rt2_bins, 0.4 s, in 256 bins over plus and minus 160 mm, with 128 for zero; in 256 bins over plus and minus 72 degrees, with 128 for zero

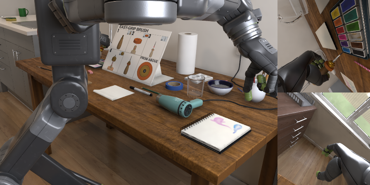R 419 -421 246, 0 0 -100, 57 -82 0, 59, tips 15 10 124, 24 84 125, 6 84 125, -10 40 66, -21 39 59. L 121 932 101, -22 89 -40, -96 -11 27, 23, tips 16 -26 124, 21 -63 125, 4 -65 125, -12 -65 121, -27 -60 109. Base. Camera 43 -890 476, 17 91 -37, 98 -18 0

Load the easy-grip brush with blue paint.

0 128 128 128 128 128 128 96 128 128 128 128 128 128 128 128 128 128 128 128 128 128 128 128 128 121 128 128 128 234 128 128 128 128 128 128 128 128 128 128 128 128 128 128 128 128 128 128
